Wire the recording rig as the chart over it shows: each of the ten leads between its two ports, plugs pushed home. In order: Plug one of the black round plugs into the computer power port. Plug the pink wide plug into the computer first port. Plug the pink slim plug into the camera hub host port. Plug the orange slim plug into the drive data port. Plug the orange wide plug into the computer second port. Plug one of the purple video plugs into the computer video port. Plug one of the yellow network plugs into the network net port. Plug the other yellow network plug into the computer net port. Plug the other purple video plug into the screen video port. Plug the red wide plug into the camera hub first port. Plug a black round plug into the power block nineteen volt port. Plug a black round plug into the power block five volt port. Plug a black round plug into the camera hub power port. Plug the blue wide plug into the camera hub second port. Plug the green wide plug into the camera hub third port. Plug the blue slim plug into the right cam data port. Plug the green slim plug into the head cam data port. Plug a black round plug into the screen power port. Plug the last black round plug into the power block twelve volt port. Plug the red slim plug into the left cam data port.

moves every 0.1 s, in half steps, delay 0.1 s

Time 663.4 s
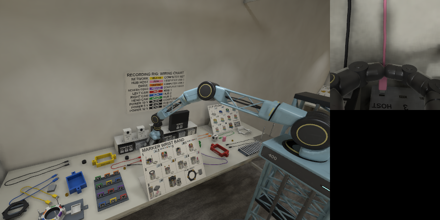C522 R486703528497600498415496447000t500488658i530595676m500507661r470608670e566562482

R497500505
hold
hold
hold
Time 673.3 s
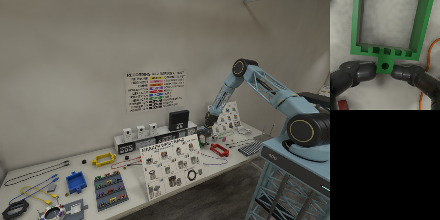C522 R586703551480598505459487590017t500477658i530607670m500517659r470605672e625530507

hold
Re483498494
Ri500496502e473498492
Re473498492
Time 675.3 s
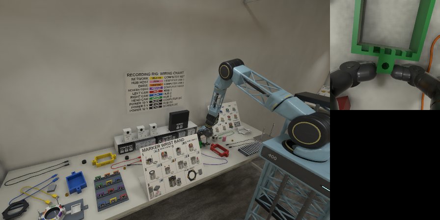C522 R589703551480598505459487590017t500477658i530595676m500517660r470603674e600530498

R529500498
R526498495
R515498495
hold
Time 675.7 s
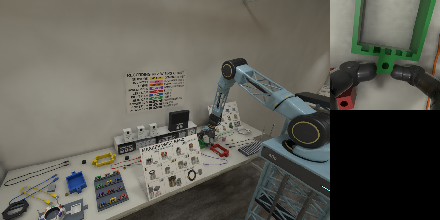C522 R595703551480598505459487590017t500477658i530595676m500517660r470603674e605529500

R500500500
hold
R500500500t500503499m500496498r500504498
Rt500501500m500499500r500501499
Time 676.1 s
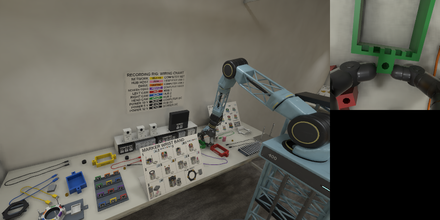C522 R596703550480598505459487590017t500477658i530595676m500517660r470603674e606529500

Rt500499500m500501500r500499500
Rr500499501
Rt500499500
Rt500498500m500501500
Rt500496500i500505497m500505500r500503498
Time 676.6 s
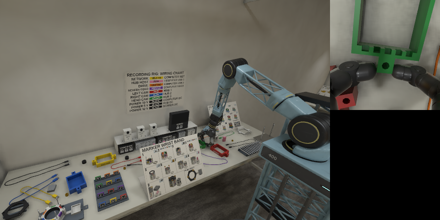C522 R596703551480598505459487590020t500475658i530595676m500519660r470603673e606529500

Rt500492500i500515492m500510500r500511493
Ri500519489m500509500r500511492
Rt500496500i500518489r500511492
Rt500498501i500513490r500511492
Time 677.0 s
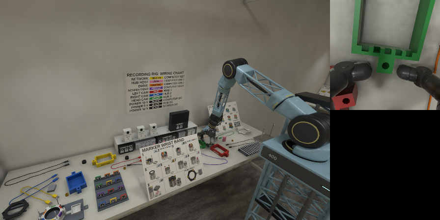C522 R596703551480598505459487590034t500470658i530609669m500527660r470611668e606529500

Ri500510492r500510492
Rt500500501
Rt500501500i500504497r500503497
Rr500502498
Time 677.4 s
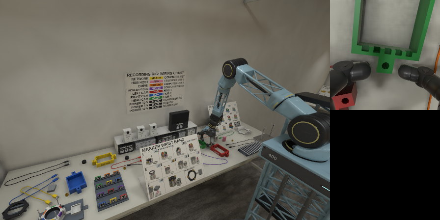C522 R596703551480598505459487590038t500468658i530624658m500529660r470623658e606529500

hold
R500494500i500502498r500504497
R500476502i500502498
R500460502r500502498
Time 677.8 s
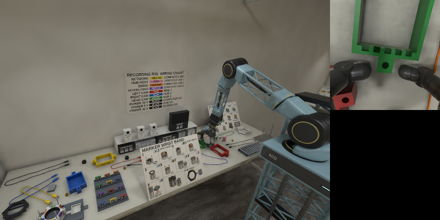C522 R596702551480598505459487590037t500468658i530623659m500529660r470624658e606529500

R500452500
R502446509500500498500t500503500i500502498m500497500
R507432534500498492500t500506500m500494500
R512420560501496486500t500509500m500491500
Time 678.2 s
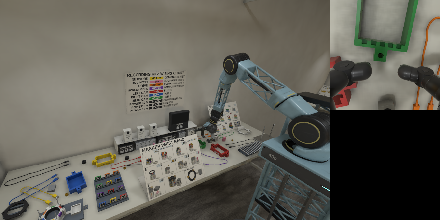C522 R596691552481598506458487590035t500470658i530622659m500528660r470625657e604522496

R517420575499494484500t500510500m500495500e435498461
R523432583500494482500t500502500m500495500
R530454588501494478500t500501500m500496500
R532480591503494476500t500501499m500496500
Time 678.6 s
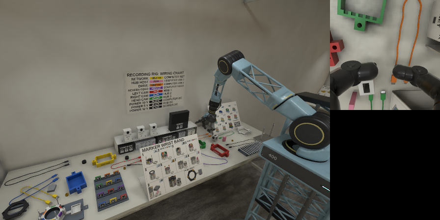C522 R601675569493600505454492588020t500477659i530622660m500521660r470625657e593520488

R529512592503492478500t500503499
R528540590502492480500t500501499i500502498m500497499r500498501
R524566581504494480500i500503497m500499500r500499500
R515570563505494485500
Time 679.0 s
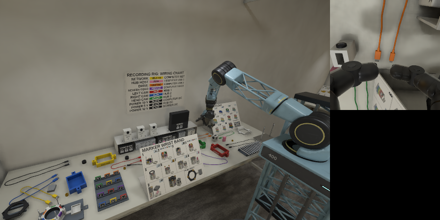C522 R607679588508599506448499586014t500479658i530621660m500517660r470623658e587536493

R507544532t500502500i500505496m500501500r500502499
R504514509502498498500r500501500
Ri500503497
hold
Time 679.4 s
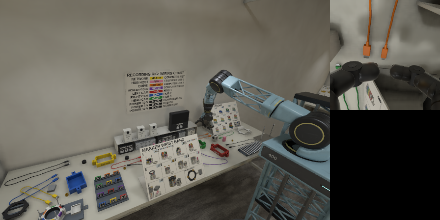C522 R609687594513599508446501584014t500480658i530625657m500517660r470625656e587550497

hold
R498526502500508500500
R497552503502516500500
R497564505502516498500e492562507
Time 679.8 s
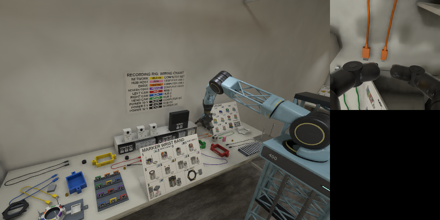C522 R608691594513599507450500586014t500481658i530625657m500517660r470625657e587552497

R499554504500512500500e495554503
R500542500e501540504
R502532502e505526505
R500524502e502516500
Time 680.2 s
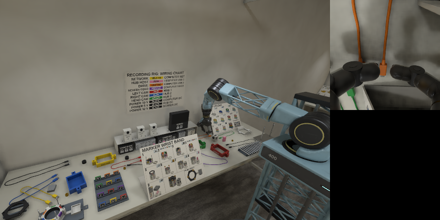C522 R608702595514599506456501590013t500481658i530625657m500518660r470625657e586563498

R498518500e502514502
R500514498e503508503
R502512498
R500506500
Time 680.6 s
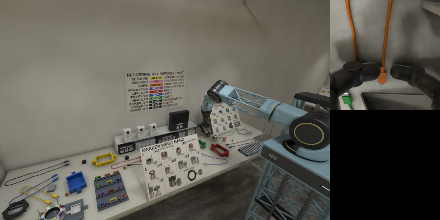C522 R608706595514599506456500590013t500481658i530625657m500518660r470625657e587567499

hold
hold
Rt500501500m500499500
Rt500504500m500495500
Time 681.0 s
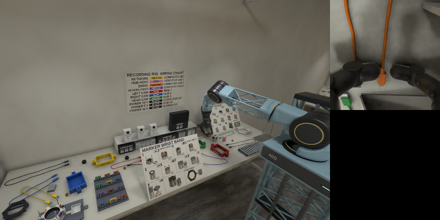C522 R608706595514599507456500590013t500481658i530625656m500517660r470625657e587567499

hold
Rt500504500m500495500
Rt500504500m500495500
Rm500495500
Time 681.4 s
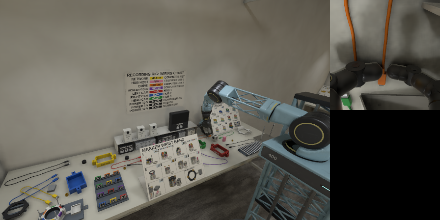C522 R608706595514599507456500590004t500485658i530625656m500512660r470625657e587567499

Rt500504500m500495500
Rt500504500
Rt500500499i500499501m500499499
Rt500501498i500495504m500496497r500497503
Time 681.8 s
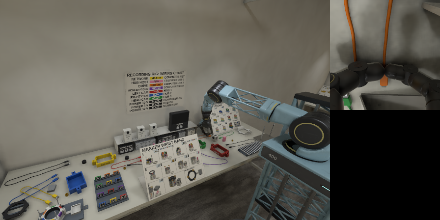C522 R608706595514599507456500590000t500487658i530625656m500509661r470625657e587567499

R500498500i500493506m500495496r500493506
Rt500503498i500493506m500495497r500493506
R500496498t500503499i500492506r500492506
R502492498500500498500i500492506r500492506
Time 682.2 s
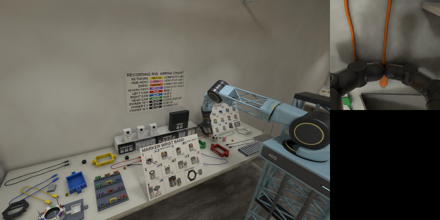C522 R608706595514599507456500590000t500486657i530622659m500509660r470619662e587567499

R500484498i500492506r500492506
R500474500i500492506r500492505
R498464500t500502499i500492505m500496498r500496502
R498462500i500492505m500497498r500500499
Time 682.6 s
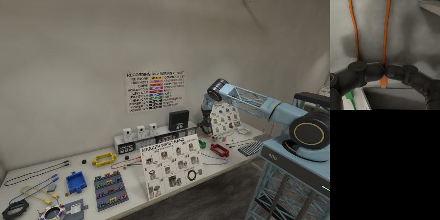C522 R608701595514599507456500590000t500487658i530612667m500509660r470608670e587564499

R498464500i500497502r500500499
R500480500i500501500r500501499
R500492500
hold
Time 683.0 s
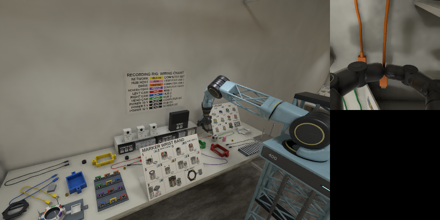C522 R608696595514599507456500590000t500487658i530609669m500509660r470608669e586559498

Ri500501499r500502499
R500492500m500496498
R500460500t500504498i500497502m500493496r500496502
R498422500i500492504r500492505
R500396500500502500500i500492505m500492496r500492505
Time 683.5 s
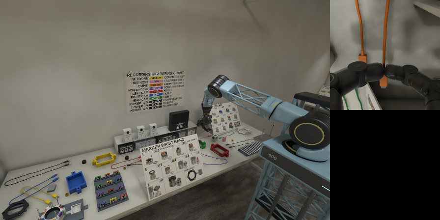C522 R608694595514599507456500590000t500487658i530609668m500509660r470610668e586556497

R504386499i500492504r500493504e496426479
R506380501498502502500t500505497i500493503m500491495r500493504e499426475
R504372501498504502500t500506496m500489493r500494503e502426474
R504368501t500508496i500497502m500488493e506426473
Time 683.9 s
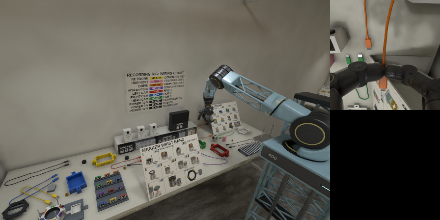C522 R608669595514599507457499590000t500487658i530598674m500508660r470599674e585540492

R504368499500506502500t500508495i500498501m500487492e508426473
R511370494499514504500t500509495m500485491
R516372491499524506500r500499500
R519374486500534510500
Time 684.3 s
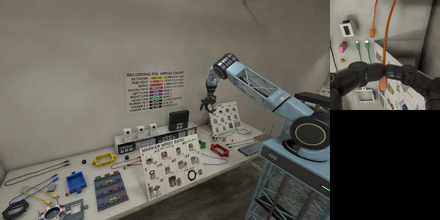C522 R609644595512599507461498592000t500487658i530595676m500508660r470596676e587523486

R519374479501542513500t500510494e519430467
R524376474503548515500e519430461
R526380473505550515500e521430459
R533380472505552515500e522428454
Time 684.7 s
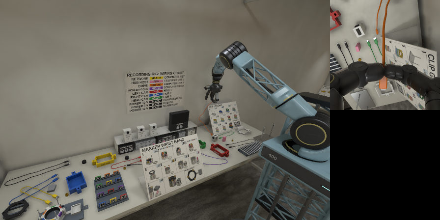C522 R613614591505600507491494599000t500487658i530594676m500508660r470595676e591507479

R533378472507552516500e519430449
R531378470509550514500e516432442
R523384468510546512500e509438437
R500406461509540508500
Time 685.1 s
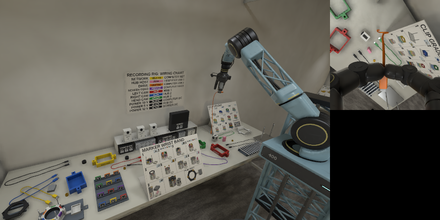C522 R620588585497599513530489595000t500487658i530594676m500508660r470595676e595492467

R471432453505534505500
R436464445503526503500
R413486440502520500500
R396504433500514498500e445496423
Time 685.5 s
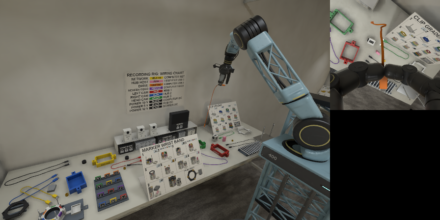C522 R615572576495598520554486583000t500488658i530595676m500508660r470595676e592482451

R388512429498512498500e443502422
R386516431498512500500e446506427
R389514433498512500500e450508430
R393512434498510500500e453512433
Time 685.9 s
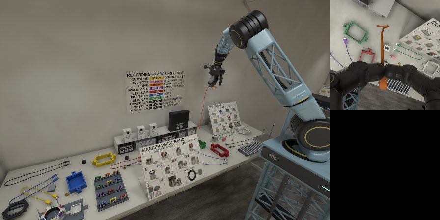C522 R592574561498598520563485577000t500488658i530595676m500508660r470595676e581481435

R395512435500510500500e457514434
R397510437500512500500e460516438
R400508440498510500500e463518443
R408510444498510500500e464520447
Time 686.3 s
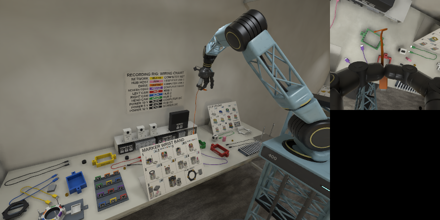C522 R569576547500598521569485571000t500488658i530595676m500508660r470595676e572484420

R413514447500510500500e467520452
R421516450500508502500e470520457
R428518454500506502500
R435522460500506500500
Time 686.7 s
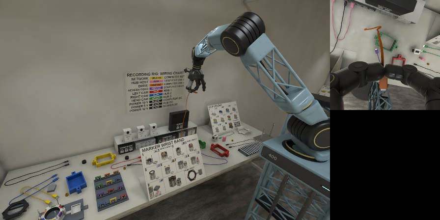C522 R550579535502598520574485566000t500488658i530595676m500508660r470595676e564489409

R440526463498506500500
R449532469498506502500t500508495m500487492r500499501
R460538475500504502500t500507496m500488493
R472546480500504500500i500499501m500489494e479526485
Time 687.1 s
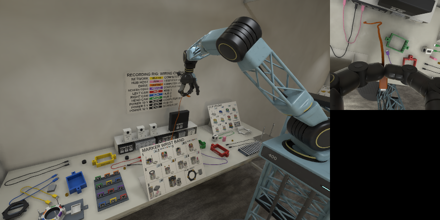C522 R537585527502598519577486562000t500488658i530595676m500508660r470595676e559493403

R483554484t500505498m500492496e478526489
R499562484e484520490
R514566481t500505497m500491495e492510488
R531570468t500506496i500501499m500490494e496504481
